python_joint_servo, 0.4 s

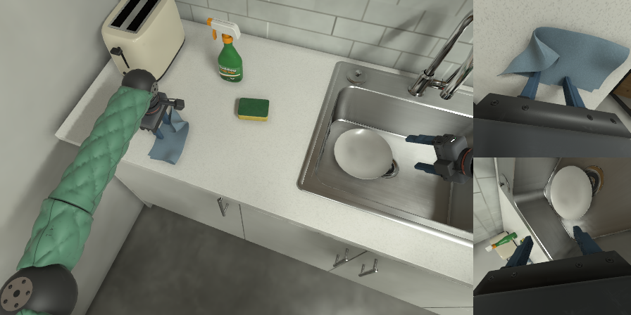R joints 78 98 -92 130 -120 36 -59, 610 -516 986, 69 19 -70, -68 -18 -71, 80. L joints 84 18 -90 56 86 -84 -92, 1021 85 928, 2 -1 -100, -76 65 -2, 44. Torso joints 689. Camera 441 34 1738, 43 -13 -89, -40 -92 -6
right.servo_j([1.365, 1.718, -1.613, 2.276, -2.093, 0.628, -1.034])
right.gripper.move(0.080)
left.servo_j([1.468, 0.307, -1.568, 0.971, 1.505, -1.463, -1.607])
left.gripper.move(0.044)
torso.move(0.689)

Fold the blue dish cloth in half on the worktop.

right.servo_j([1.365, 1.719, -1.613, 2.277, -2.094, 0.629, -1.034])
left.servo_j([1.470, 0.342, -1.567, 1.033, 1.502, -1.486, -1.580])
left.gripper.move(0.014)
